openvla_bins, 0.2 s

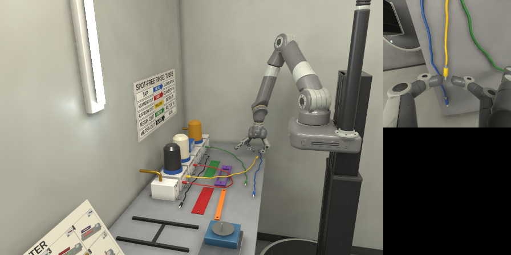R 407 152 1860, 1 93 36, -88 -16 44, 16, tips 0 -21 158, 30 125 157, 0 18 160, -30 125 157. Base. Camera 1570, -3 -95 -30

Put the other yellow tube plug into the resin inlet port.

127 140 132 128 127 128 40 128 124 128 128 128 128 128 131 128 128 128 128 128 128 128
